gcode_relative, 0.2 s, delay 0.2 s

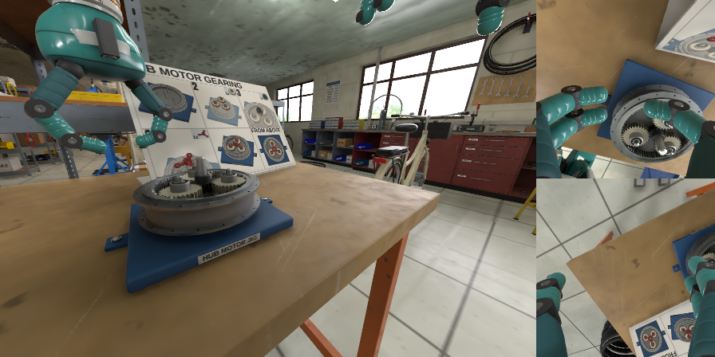R 370 -237 245, 0 0 -100, 0 100 0, 126, tips 0 -75 146, 12 74 147, -12 74 147. L 467 118 100, 0 -1 -100, 66 -75 1, 34, tips 0 26 130, 12 -25 131, -12 -25 131. Base. Camera 190 -20 131, 94 -21 -28, -22 -98 0

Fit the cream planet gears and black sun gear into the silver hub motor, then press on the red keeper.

T2 G91 G1 X12.3 Y44.9 Z-0.7 A0.3 B0.3 C-4.4 S34.0
